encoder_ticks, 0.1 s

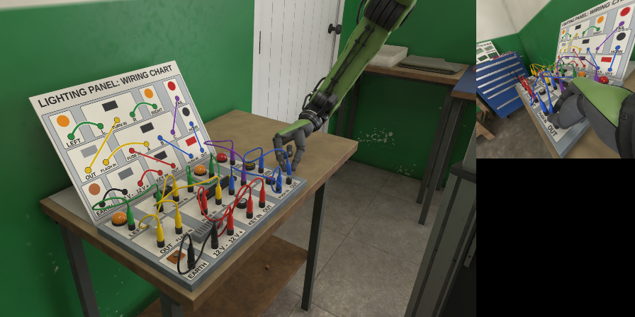R joints -42 36 50 55 91, 120 -421 884, 45 61 -65, 82 -57 3, 0, tips 19 40 124, 16 60 127, 7 45 63, -10 43 56. Torso joints 933. Camera 691 160 1332, -51 -72 -47, -82 58 1
1567,2457,2615,2670,3086,0,19,40,124,16,60,127,7,45,63,-10,43,56,933

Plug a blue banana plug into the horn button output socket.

1567,2455,2617,2663,3085,0,16,66,111,21,28,112,7,45,63,-10,43,56,932
